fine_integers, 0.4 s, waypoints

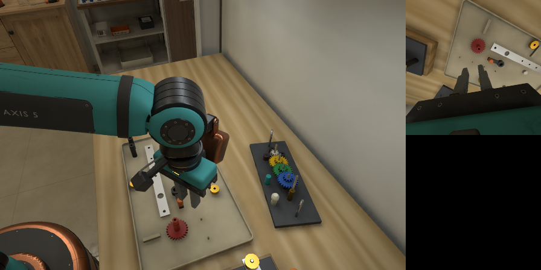R 681 -59 921, 0 0 -100, -70 71 0, 23. Camera 673 -363 1381, 10 72 -69, 98 -18 -4
68123,-5869,92136,11954,-29049,50,2260

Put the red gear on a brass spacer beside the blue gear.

64360,-6655,87801,11931,-29010,47,2260
